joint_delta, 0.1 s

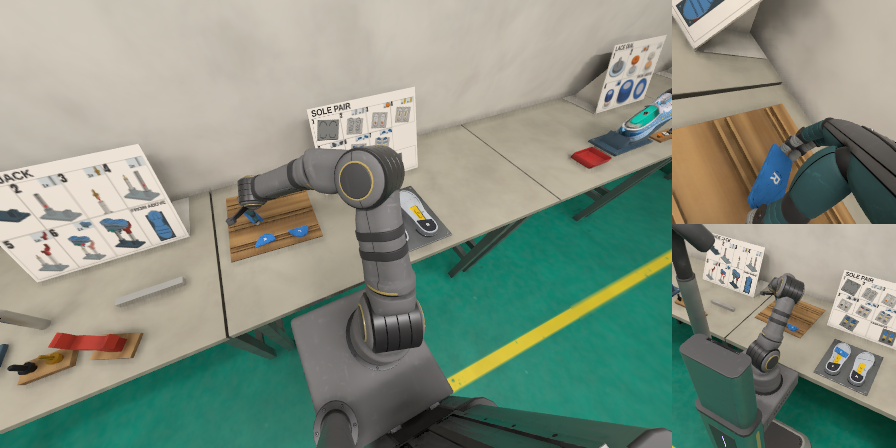R joints 15 35 49 104 -72 29 63, 527 209 64, 0 -1 -100, 96 27 0, 64, tips 13 2 105, 18 78 106, 4 78 105. Torso joints 480. Base. Head -23 54. Camera 7 131 642, 54 -23 -81, -39 -92 0

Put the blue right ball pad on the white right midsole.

R671473589579561437331485t500507501i500496500m500497500 T501 B500500500
